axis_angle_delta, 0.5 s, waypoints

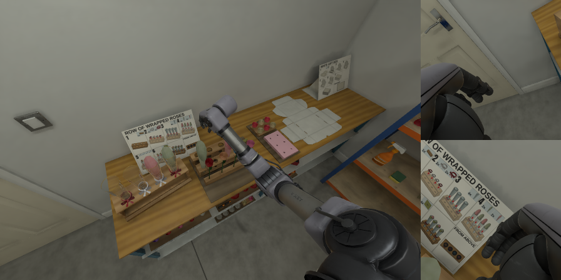R 585 -447 347, -1 1 -100, 98 -20 -2, 23, tips 15 28 124, 22 66 125, 5 66 125, -11 40 66, -27 38 59. L 476 359 253, 0 0 -100, -100 0 0, 96, tips 15 12 123, 26 -105 124, 5 -106 125, -16 -106 122, -40 -102 103. Base. Head -48 52. Camera 210 -56 944, 41 -46 -79, -74 -67 0

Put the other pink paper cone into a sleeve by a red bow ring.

right position: -5.1 -9.7 -1.2; rotation: 0.33 0.42 -0.84 1.4; gripper: 2.4; thumb: 0.0 0.0 0.0; index: 0.0 0.0 0.0; middle: 0.0 0.0 0.0; ring: 0.0 0.0 -0.1; little: 0.0 0.0 0.0
left position: 0.0 0.0 0.0; rotation: 0.90 0.30 0.30 0.1
base: 0.0 0.0 0.0
